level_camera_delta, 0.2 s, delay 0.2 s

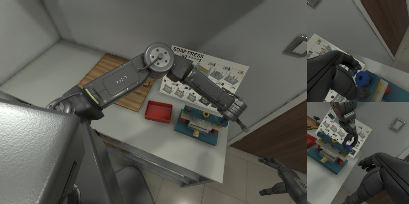R 376 503 51, -21 96 19, 31 -12 94, 81, tips 13 -10 103, 18 89 104, 3 90 105, -11 90 102, -24 88 86. L 358 577 298, -1 100 -1, -75 -2 -67, 44, tips 13 -11 105, 20 -68 106, 5 -68 106, -8 -33 54, -18 -33 49. Base. Camera 753, 3 83 55, 100 -4 0

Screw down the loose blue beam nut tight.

R501500499t500500500 L500500498502423500478t500488500i500513500m500514500r500499501l500500500 B500500500
